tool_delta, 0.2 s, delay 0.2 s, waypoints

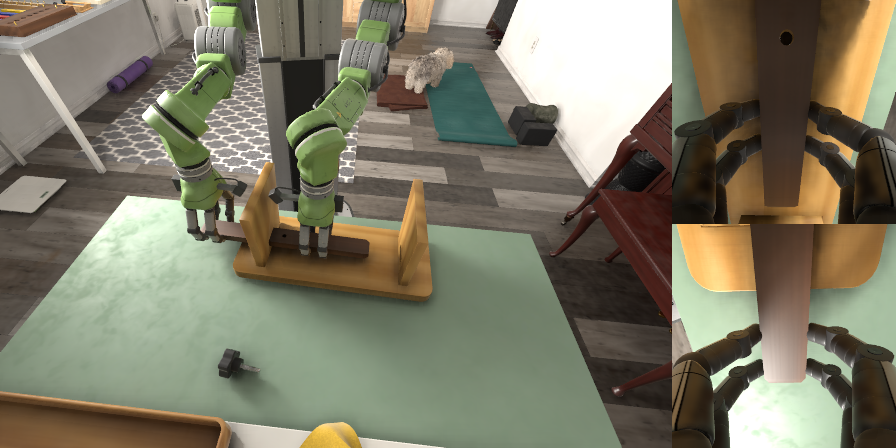R -240 520 452, 2 100 -2, -13 -1 -99, 33, tips 19 -24 146, 18 25 146, -18 25 146, -18 -24 146. L -19 523 421, 0 100 0, 13 0 99, 33, tips 18 24 146, 18 -25 146, -18 -25 146, -18 24 146. Base. Camera 572, 3 74 67, 100 -4 0

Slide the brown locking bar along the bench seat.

R500500500500500500506t500497500i500503501m500503501r500497501 L500500500501501500485t500469485i500542477m500542477r500459478 B500500500
